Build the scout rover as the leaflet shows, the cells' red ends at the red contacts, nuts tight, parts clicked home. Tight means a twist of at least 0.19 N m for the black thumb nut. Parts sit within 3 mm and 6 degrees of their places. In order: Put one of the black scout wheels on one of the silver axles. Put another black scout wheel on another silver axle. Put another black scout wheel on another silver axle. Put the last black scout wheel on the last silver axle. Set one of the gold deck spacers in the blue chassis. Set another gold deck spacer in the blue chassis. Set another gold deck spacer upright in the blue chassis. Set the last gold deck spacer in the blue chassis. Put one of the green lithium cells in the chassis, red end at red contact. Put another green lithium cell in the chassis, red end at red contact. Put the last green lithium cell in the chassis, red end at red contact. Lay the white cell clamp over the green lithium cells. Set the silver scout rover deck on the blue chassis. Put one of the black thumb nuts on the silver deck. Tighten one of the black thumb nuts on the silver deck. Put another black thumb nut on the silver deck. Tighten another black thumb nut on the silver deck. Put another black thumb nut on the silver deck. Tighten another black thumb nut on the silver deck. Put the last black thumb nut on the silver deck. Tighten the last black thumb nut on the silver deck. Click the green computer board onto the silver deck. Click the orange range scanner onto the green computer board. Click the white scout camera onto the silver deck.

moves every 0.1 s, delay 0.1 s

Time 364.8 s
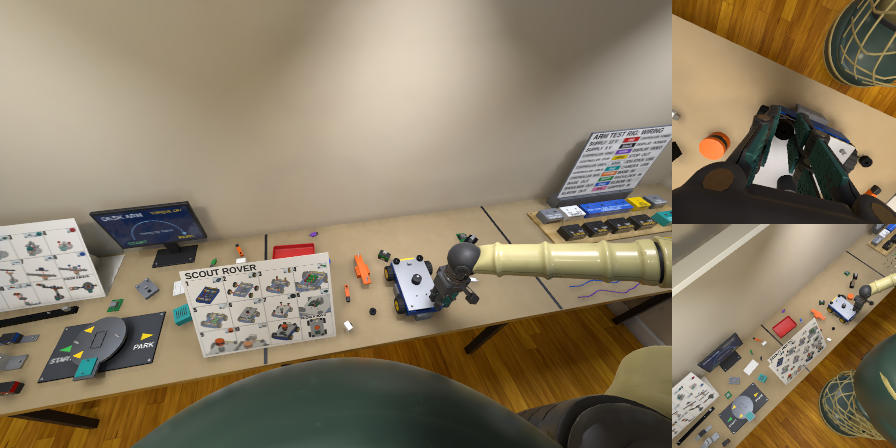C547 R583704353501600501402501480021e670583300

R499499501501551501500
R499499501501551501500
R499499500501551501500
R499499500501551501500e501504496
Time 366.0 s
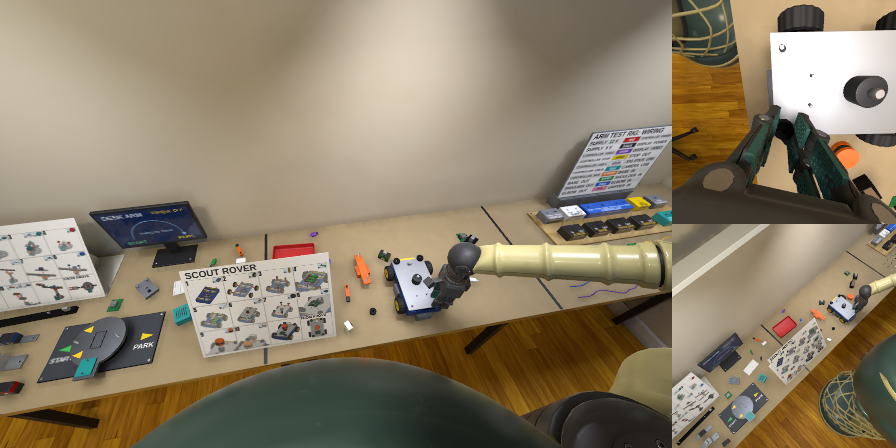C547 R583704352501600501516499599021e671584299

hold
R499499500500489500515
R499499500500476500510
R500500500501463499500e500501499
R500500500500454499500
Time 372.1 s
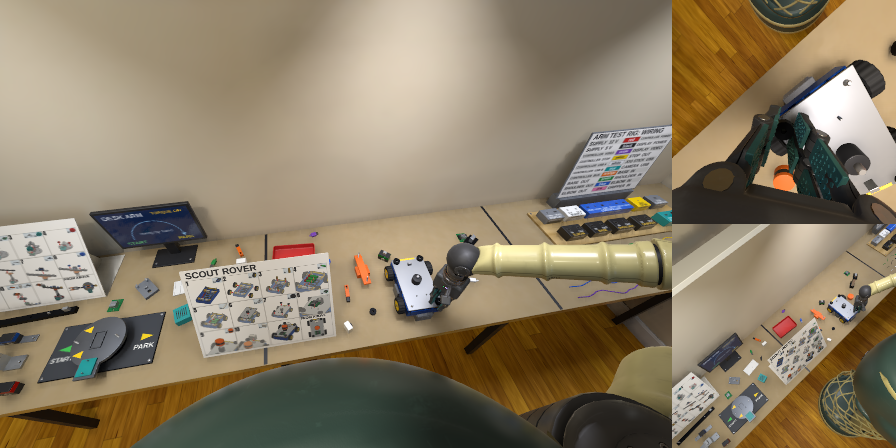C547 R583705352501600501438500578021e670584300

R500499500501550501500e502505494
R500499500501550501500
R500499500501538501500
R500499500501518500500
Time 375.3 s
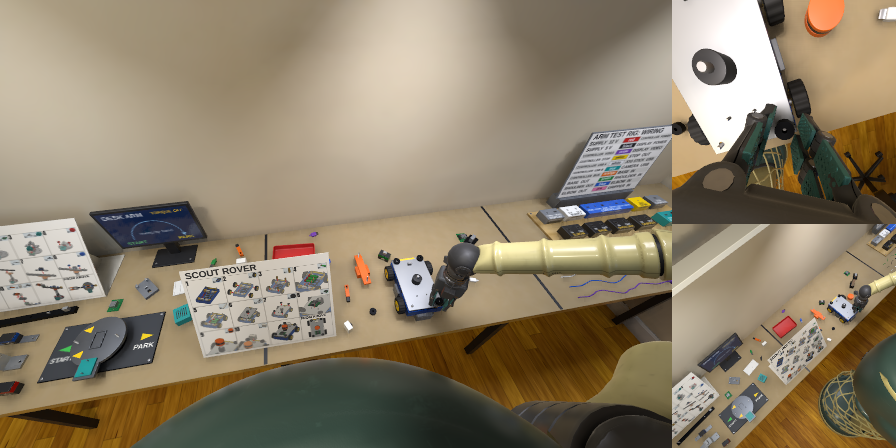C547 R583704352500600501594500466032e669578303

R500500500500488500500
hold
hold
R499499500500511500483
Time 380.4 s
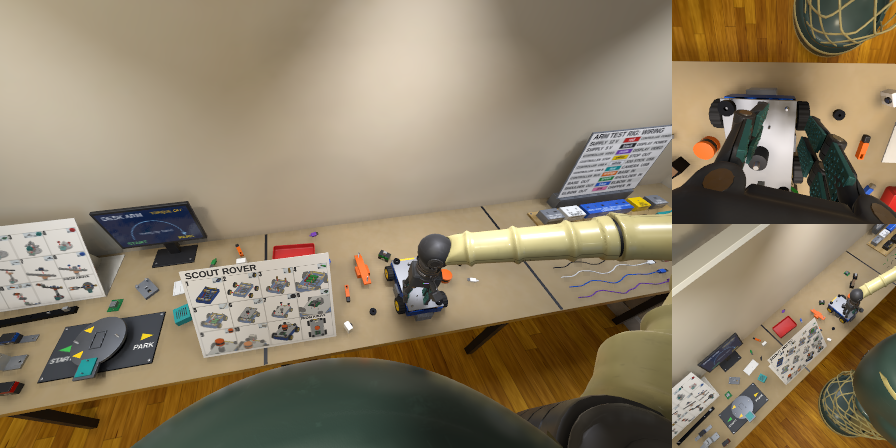C547 R558695352501600501400501505050e660582319

R446518500500473500500e453509553
R456528500500476500500
R469534500500481501500
R484531499500488501500
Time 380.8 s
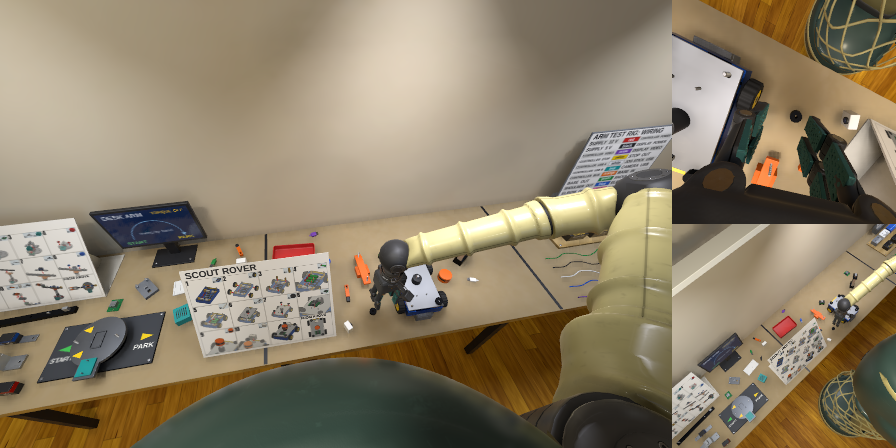C547 R536703352501600500406501465050e639586343

R493522499500494501500
R498511499
hold
hold
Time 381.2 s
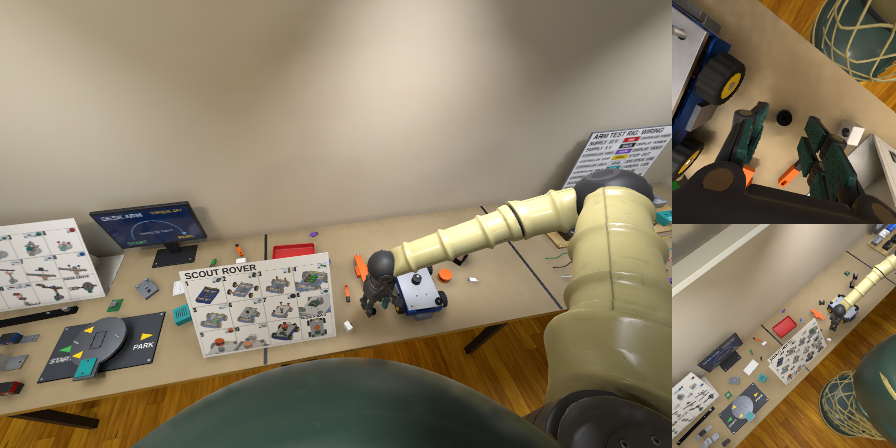C547 R531713352500600500411500454050e632591348

R500500500
hold
R500501500
hold
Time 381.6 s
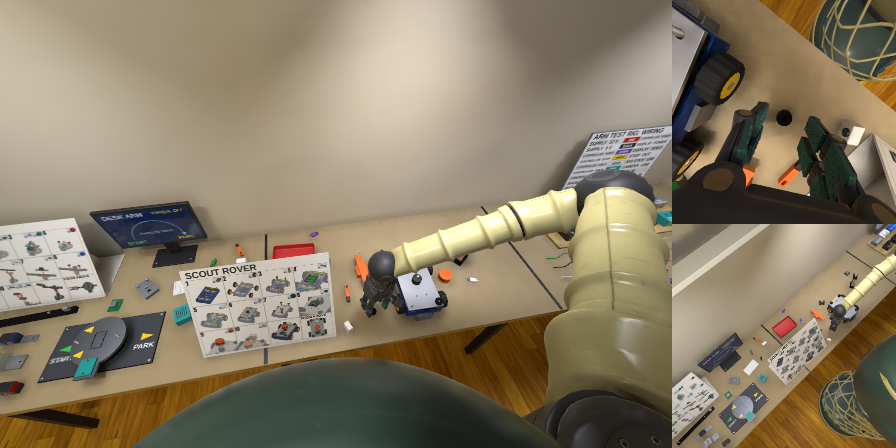C547 R531714352500600500411500454050e632591348

R500500500
hold
hold
R499507500500500500488
R499514500
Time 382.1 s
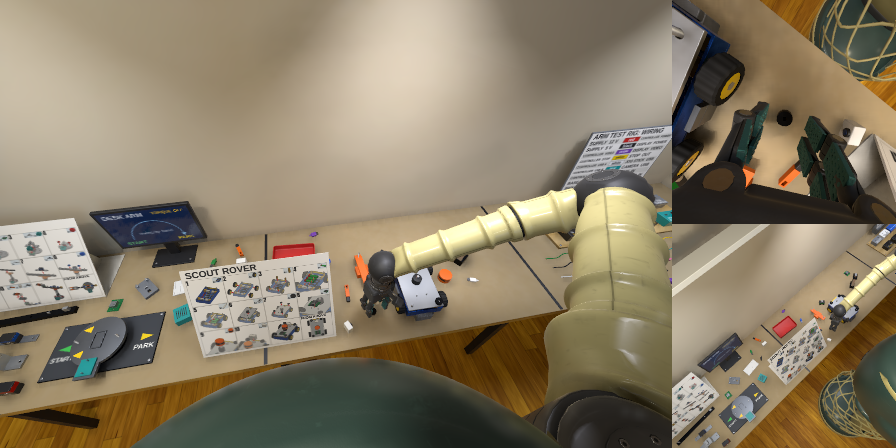C547 R531714352500600500411500454050e632591348

R499518500
R499517500
R500512499
R500507499
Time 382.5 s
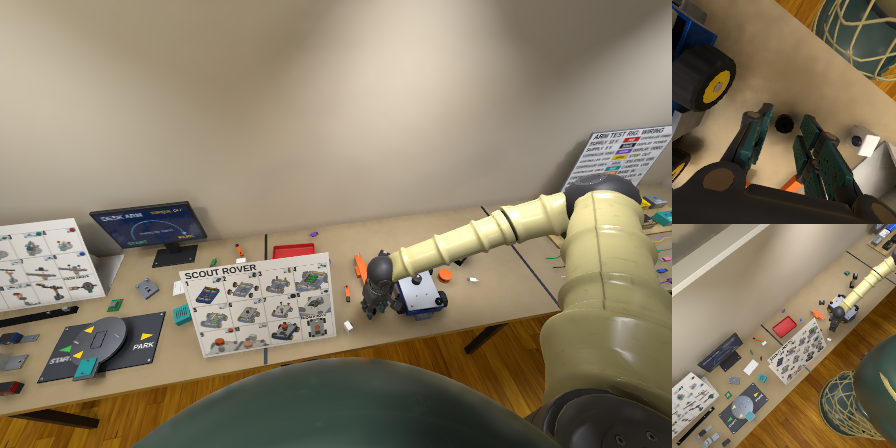C547 R530721352500600500411500454038e629595350

R500503500
R499501500
hold
R500500500500500499462
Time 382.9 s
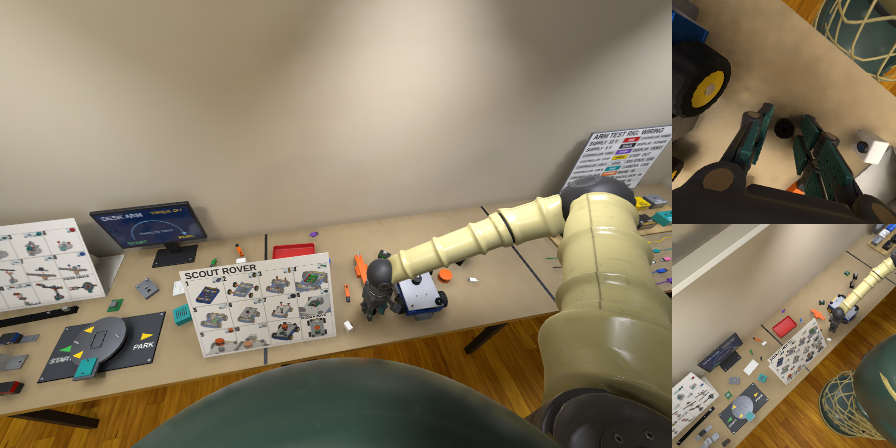C547 R531723352500600500411500454038e629596350

R500500499
R499500499500500500500
hold
hold
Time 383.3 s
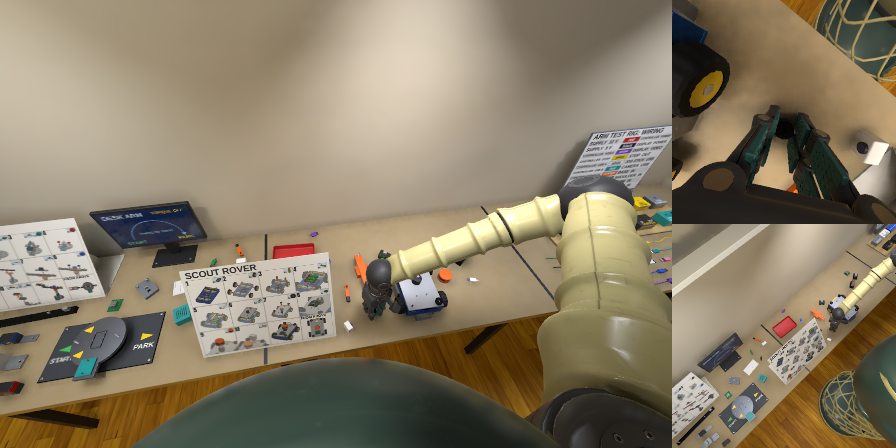C547 R530723352500600500411500454022e628596350

hold
R500498500e503503497
R500494500e504500497
R500487500
R499481500
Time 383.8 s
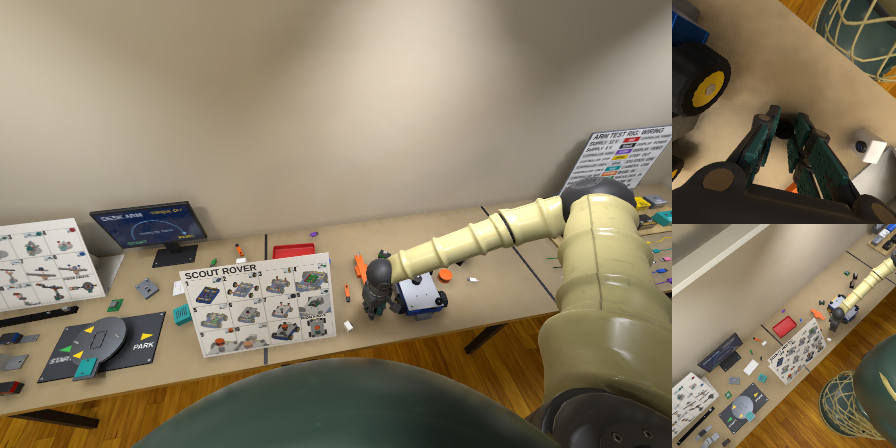C547 R531722352500600500411500454021e629596349

R499482500
hold
hold
hold
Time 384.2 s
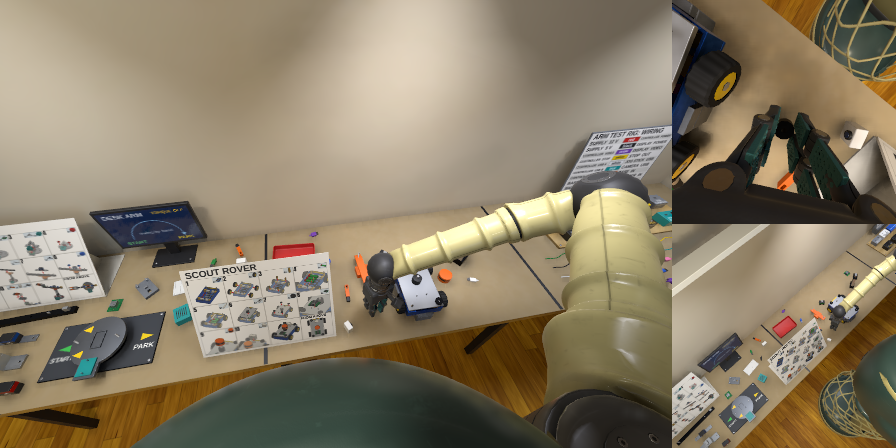C547 R530715352500600500411500454021e631592349

R503490500
R507479499
R515469498500501500500
R524464497
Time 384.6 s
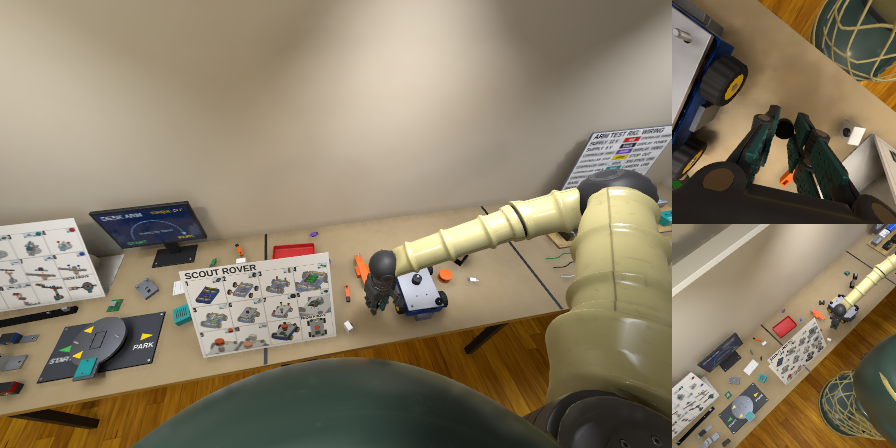C547 R532711352500600500411500454021e634589347

R538469496500501500500e542483461
R547481495
R548492494
R542500495500501500500
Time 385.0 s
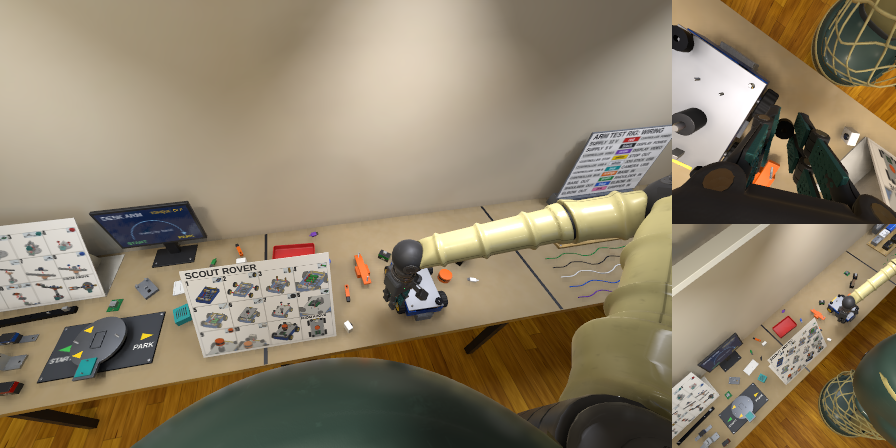C547 R547699351500600501411500455021e651582331

R528508497
R514511499
R504507500
hold
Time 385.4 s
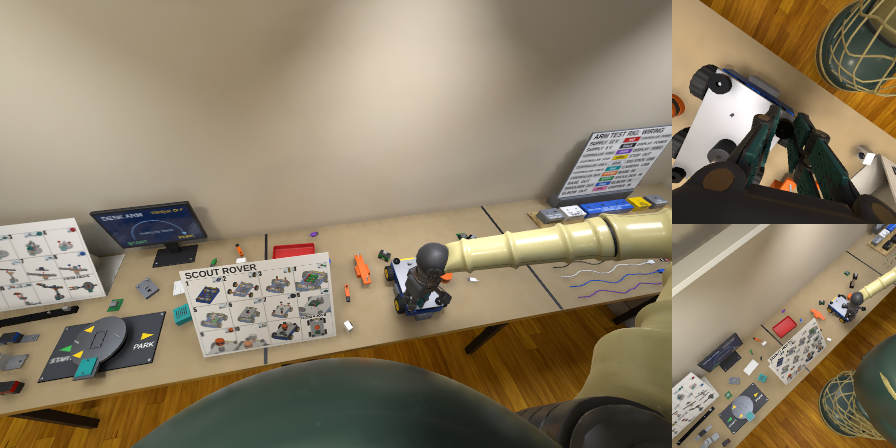C547 R560701349499600501410500456021e659581320

R500500499
hold
hold
hold
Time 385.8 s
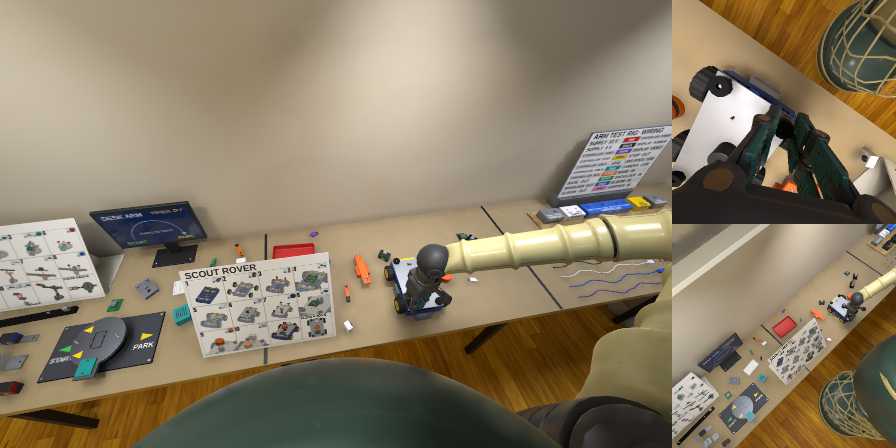C547 R561702349500600501410500456021e660581320

hold
R498499499
hold
hold
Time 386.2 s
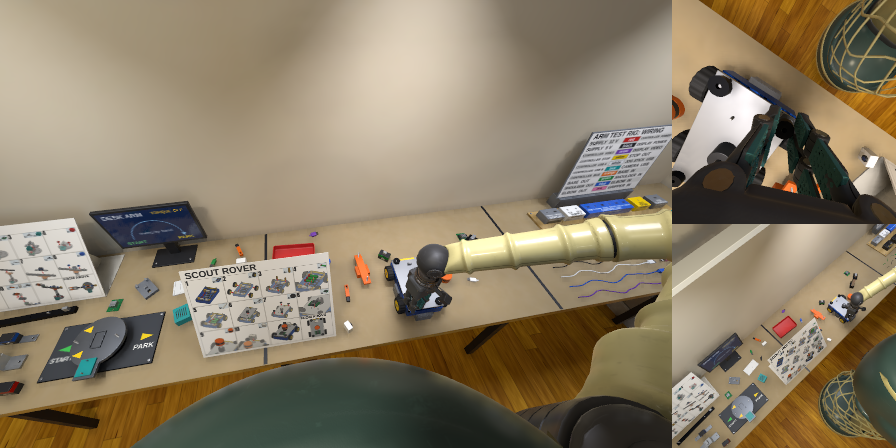C547 R560702349499600501410500456021e659581320

hold
R500500501
hold
hold
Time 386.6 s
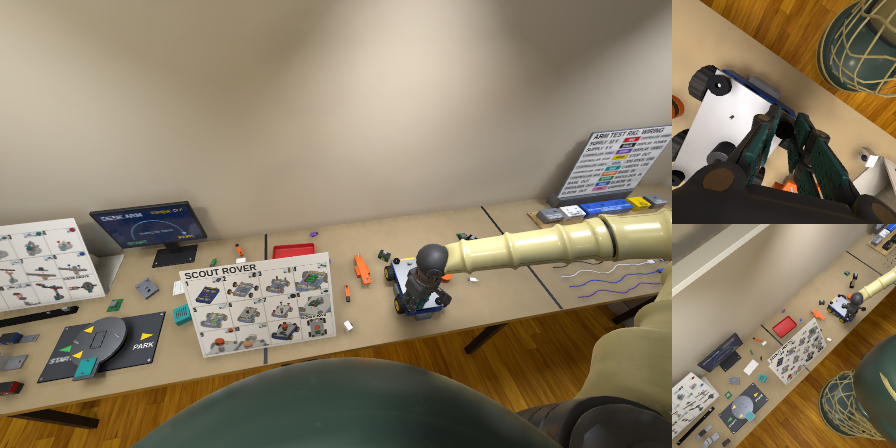C547 R560702349500600501410500456021e659581320

hold
R500500500500500501500
R500501500
R500503500
R500504500
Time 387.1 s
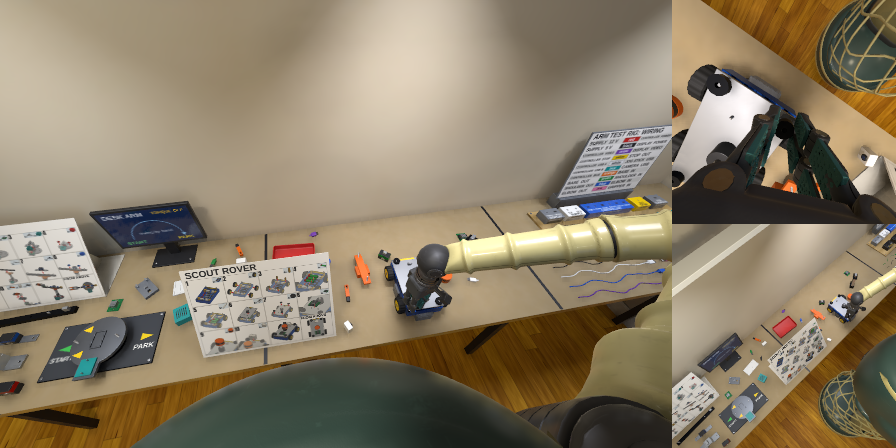C547 R561702349499600501410499456021e660581319

R499500500
hold
R500500500
hold
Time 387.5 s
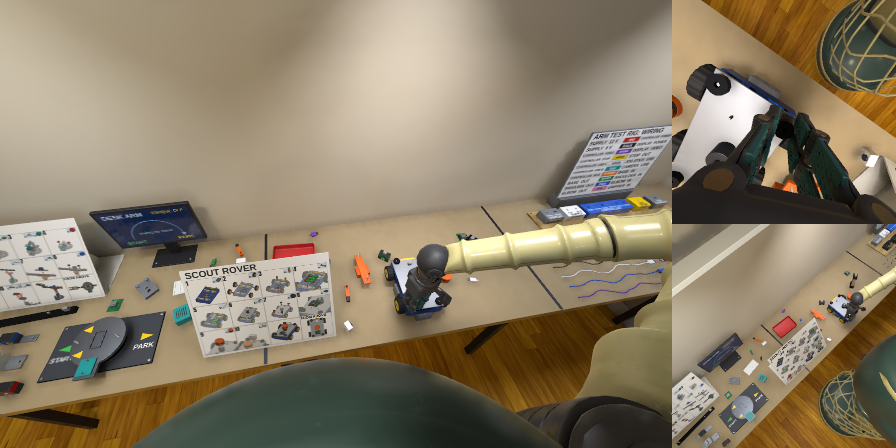C547 R560702349499600501410499456021e660581320

hold
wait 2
R500499499
R500498498
R500498499
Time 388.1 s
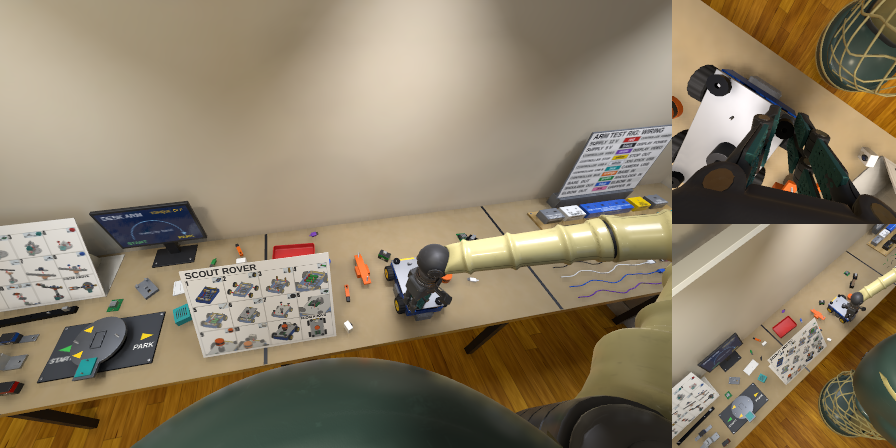C547 R561702349499600501410499456021e660581319

hold
R500501500
R500503499
R499505499
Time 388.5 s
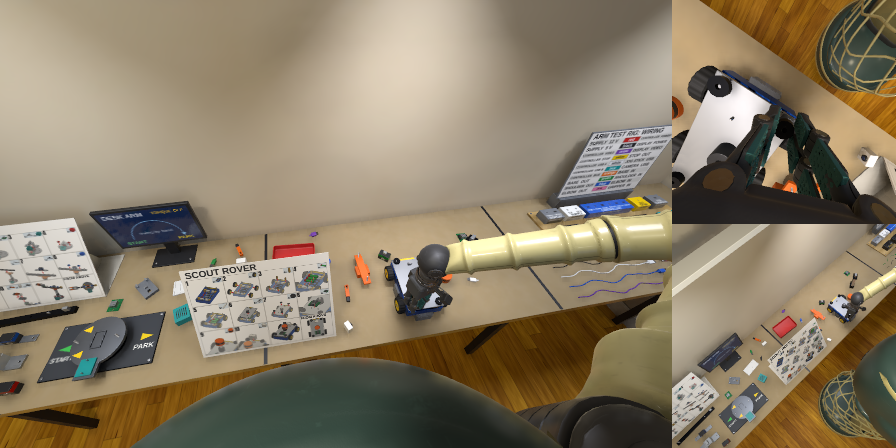C547 R561702349499600501410499456021e660581319

R499505500
hold
R499501499
hold
hold
R499500500
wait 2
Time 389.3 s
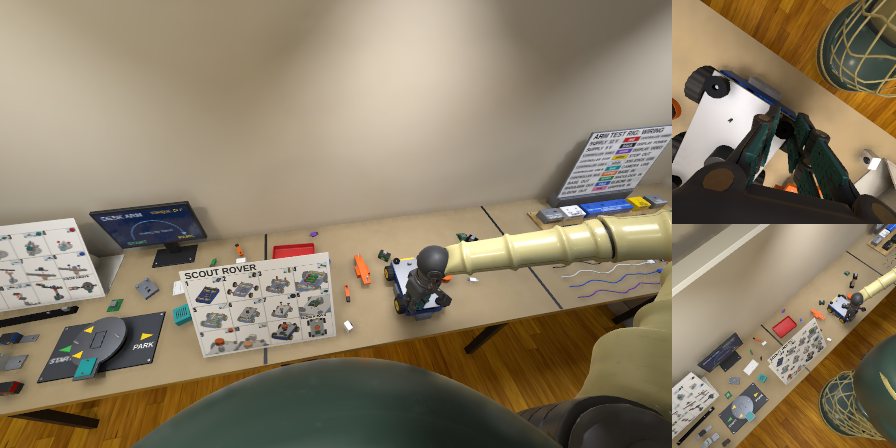C547 R561703349499600501410499456021e659582320

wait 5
R499500500500512500500
R500501500500526500500
R500502500499539500500
R499502500499548501500
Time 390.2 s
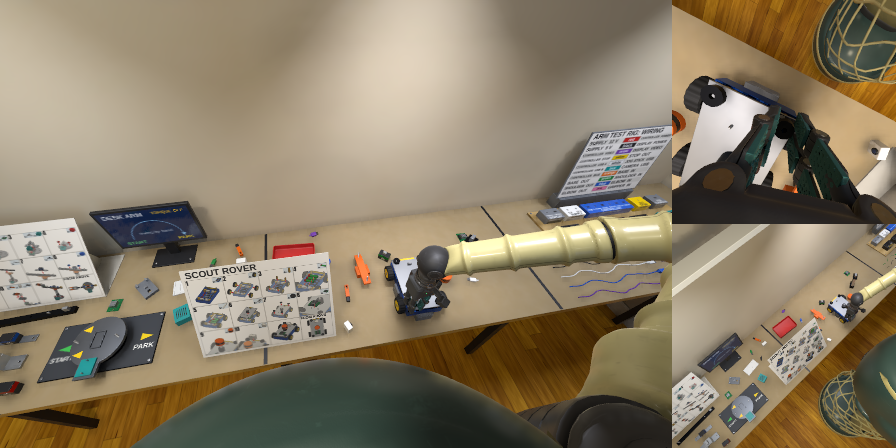C547 R561703349499600501404499473021e660582319

R499502500499552501500e503510494
R499502499499552501500
R499502499499551501500
R499502499499551501500
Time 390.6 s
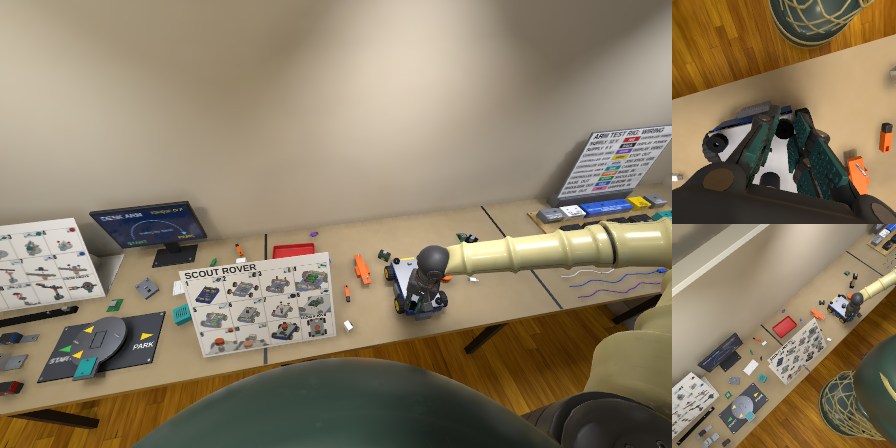C547 R561703349499600501411499546021e661585317

R499502499499551501500
R499502500499551501500e501508496
R498502500499548501500
R498502500499532500500
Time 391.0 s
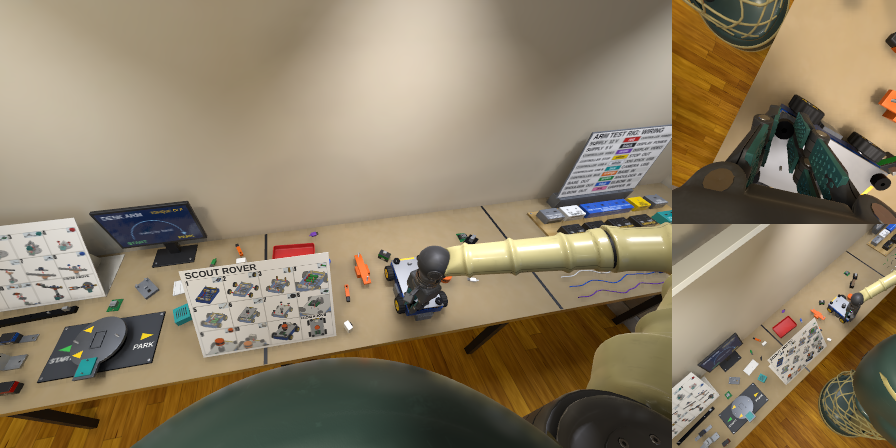C547 R561703349499600501468499595021e662588315

hold
hold
R499502500500501501500
hold
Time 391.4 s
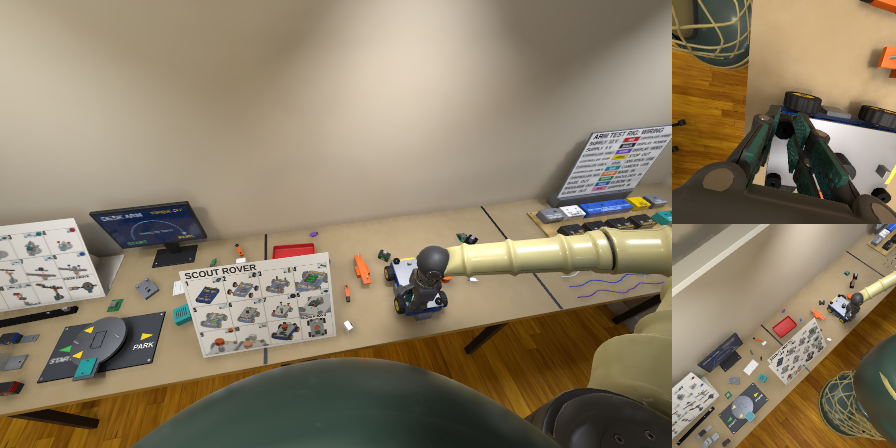C547 R561704349499600500495500600021e662589315

hold
R499500500500500500500
hold
hold
hold
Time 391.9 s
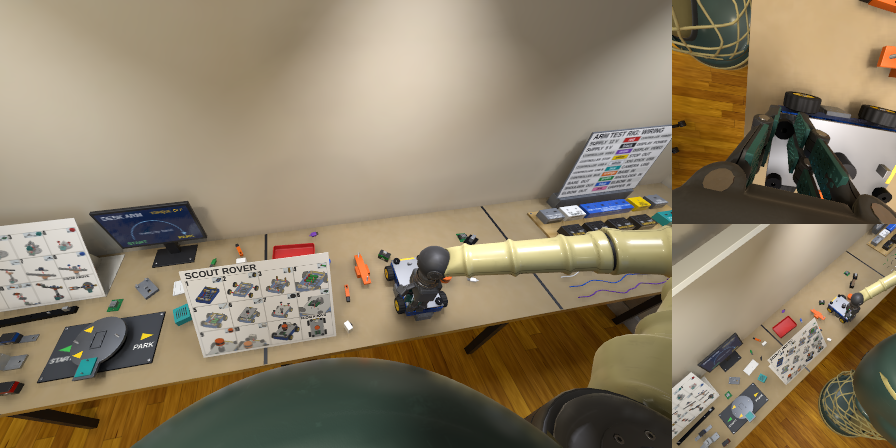C547 R561704349499600501496499600021e662589315

hold
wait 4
R499501500500488500514
R499501500500475500510
R499502500500462500500
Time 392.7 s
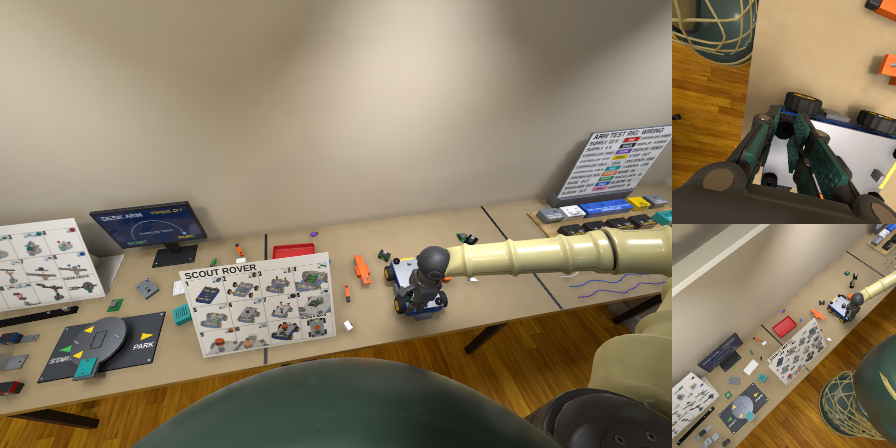C547 R561704349499600501484499599021e662589315

R499502500501453500500
R499501500501449500500e498495504
R500499500501449499500
R500499499501449499500
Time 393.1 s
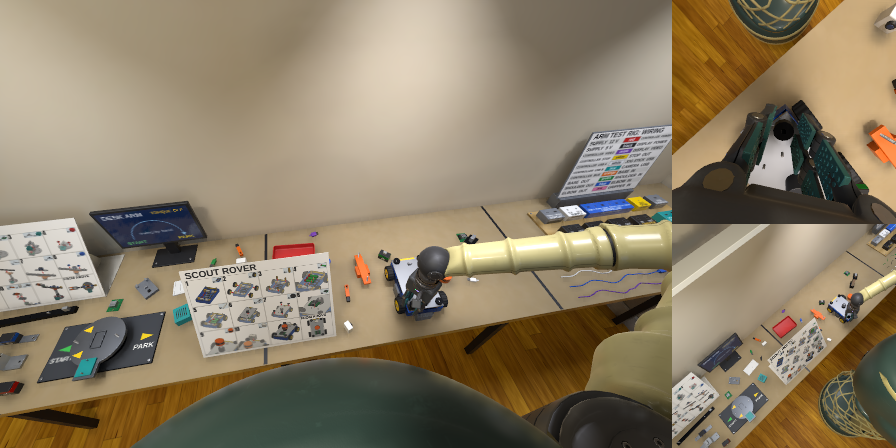C547 R561704349498600501424498565032e661586317

R499500500501449500500e498496503
R499500500500450500500
R500500500501450500500
R500499500501449500500
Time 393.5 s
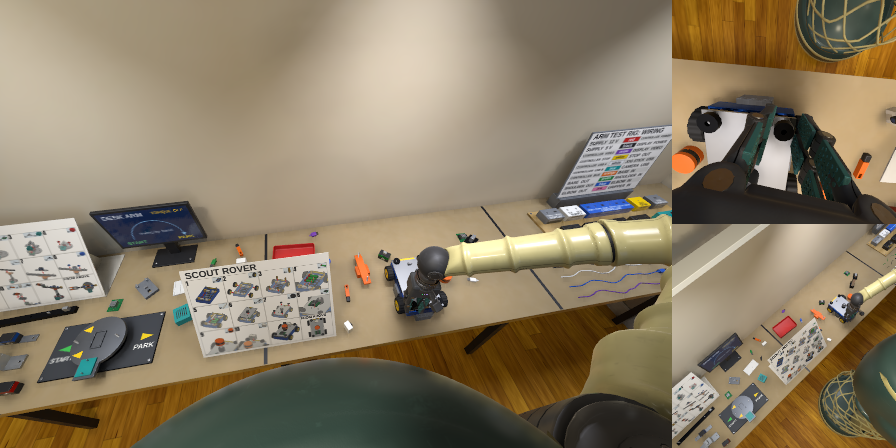C547 R561704349498600500400498494032e660584319

R500500499501449499500
R499500500501449499500e496492507
R499499500501448499500
R499499500501447500500
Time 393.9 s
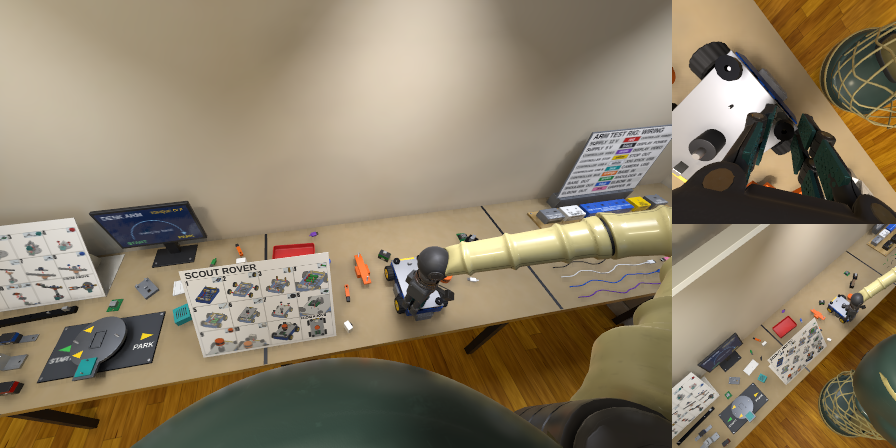C547 R561704349498600501434500425032e659579321

R499500500500447500500e494490508
R500500500501447499500
R500499500501447499500
R499499500501447500500e491486510
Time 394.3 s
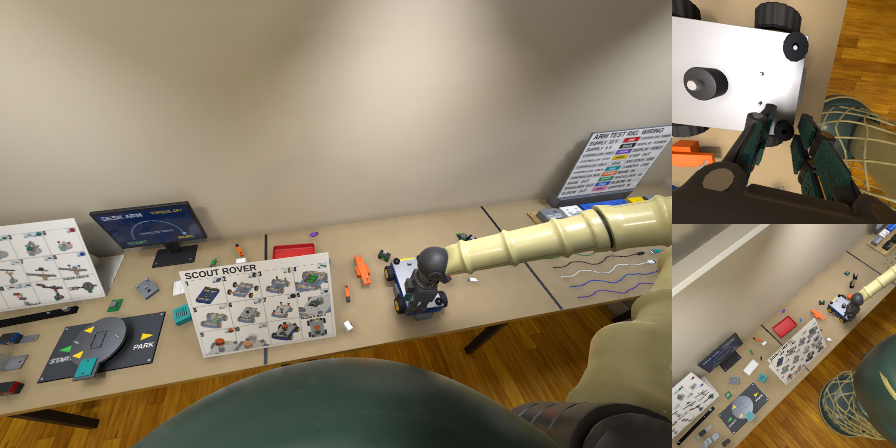C547 R561704349498600501509501400032e656575325

R499499500501447500500e490487510
R499500500501447499500
R500500500501446499500e486484514
R499500500500446499500
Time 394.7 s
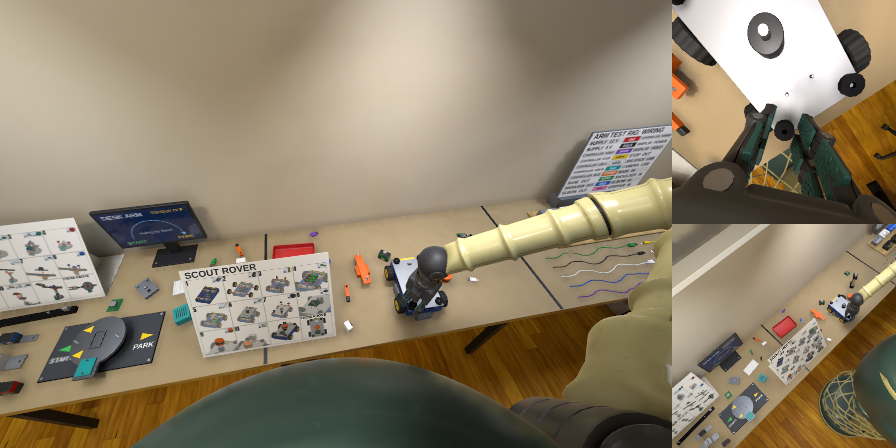C547 R561704349498600501578502438032e652568330

R499499499500446499500e483480516
R500499499501445499500
R500500499501445500500
R499499500501445500500e470471522
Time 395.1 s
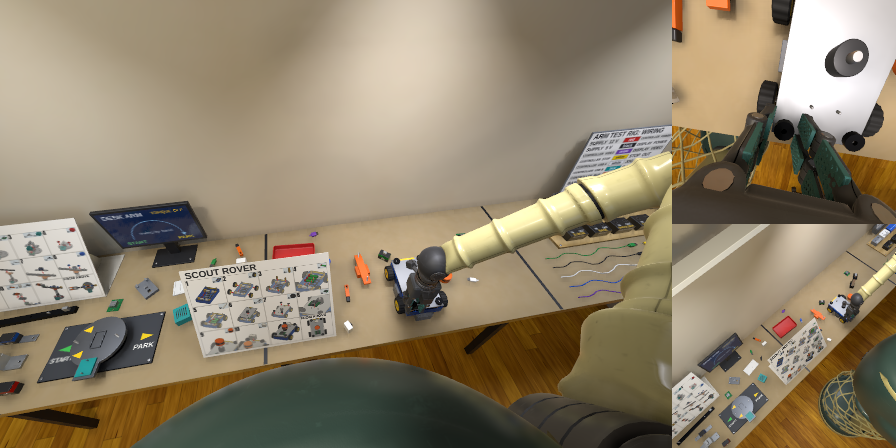C547 R561704349498600501599502516032e644560336

R499499500501445499500e466471523
R499499500501444499500
R500499500500457499500e464475520
R500499500500480499500
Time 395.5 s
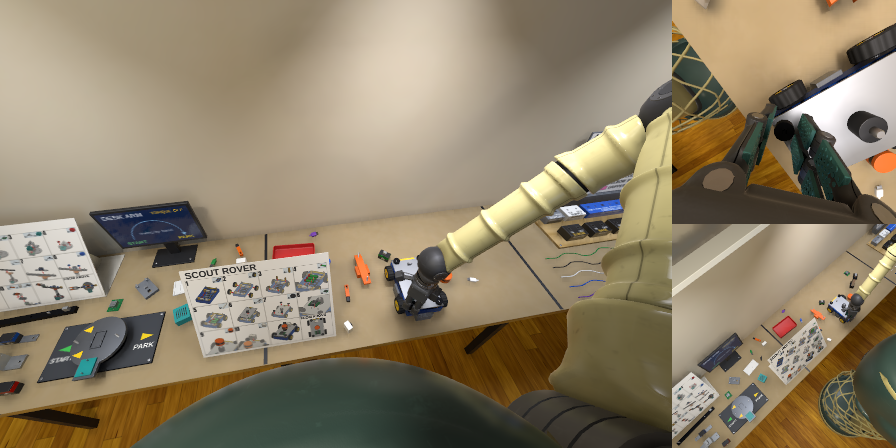C547 R561704349498600501555501584032e629546346

R500500499500495500500
hold
hold
R499500501500512500483
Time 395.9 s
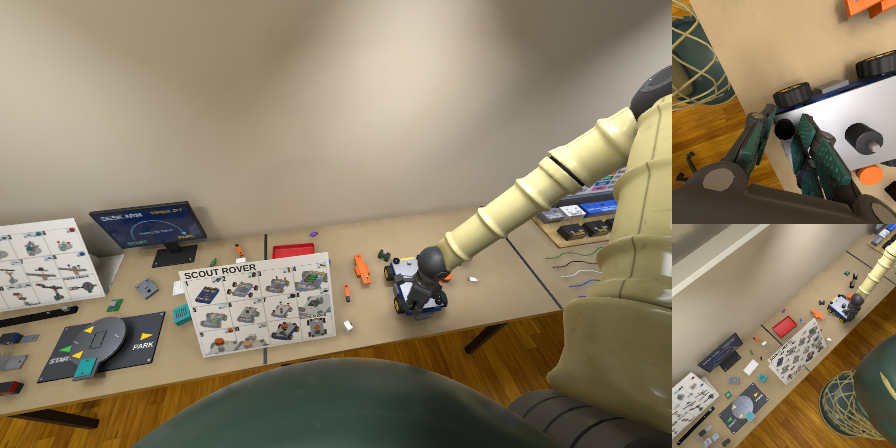C547 R561704349498600500546501589032e625544349

R499500501500526500500
R500500499499541500500e532524482
R500500499499551500500
R500500499499556501500e536531475
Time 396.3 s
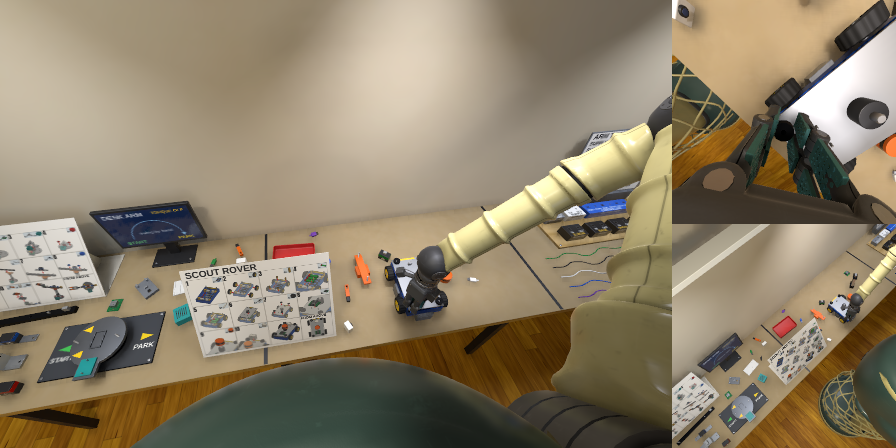C547 R561704349499600500581501558022e633550344

R499500499499557501500e533532475
R499500499499556501500
R499500499499555501490e522524481
R499500499499554501500
